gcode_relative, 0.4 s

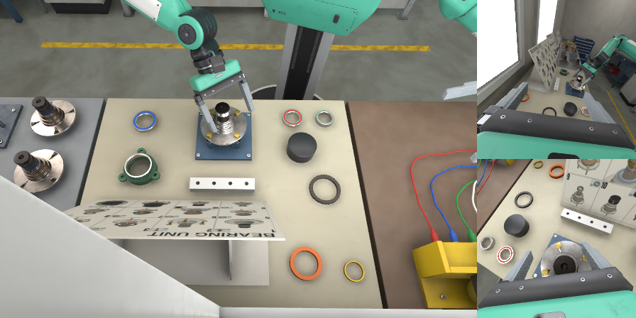R 493 -94 113, 36 50 -79, 81 -59 -1, 97. L 503 320 306, 40 -89 -24, -91 -41 3, 110. Camera 891 64 717, -43 -15 -89, -34 94 0

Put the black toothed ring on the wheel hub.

T1 G91 G1 X20.7 Y85.3 Z-1.2 A-0.6 B0.6 C-3.5 S97.2
T2 G91 G1 X-0.3 Y0.3 Z0.1
